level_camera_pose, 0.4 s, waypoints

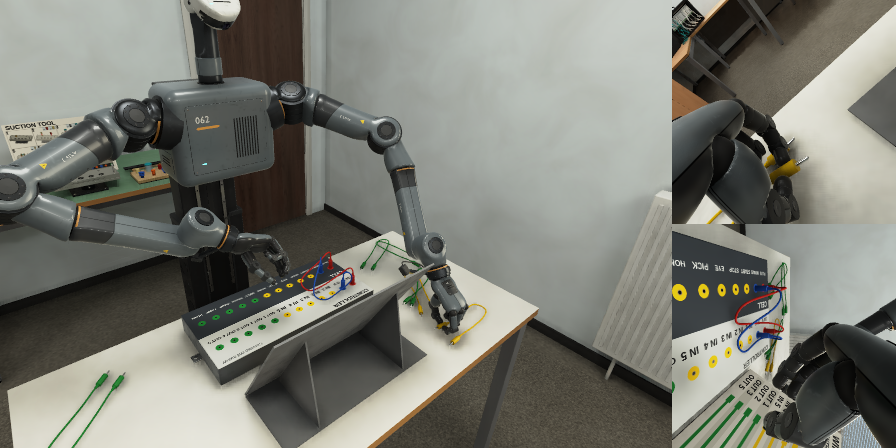R -135 574 821, 64 67 -38, 51 0 86, 24, tips 17 26 123, 25 67 125, 6 67 125, -13 40 66. L 302 741 826, 0 100 0, -54 0 84, 1, tips 17 -33 107, 25 -57 109, 6 -45 65, -13 -42 57. Base. Camera 763, 1 46 89, 100 -2 0
R466644455564567462551500586024t500500500i500500500m500500500r500500500 L576685457500600500446500584001t500500500i500500500m500500500r500500500 B500500500

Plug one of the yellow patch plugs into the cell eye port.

Rt500499500i500501500 L576680457492600495449500586000t501497499i500503499
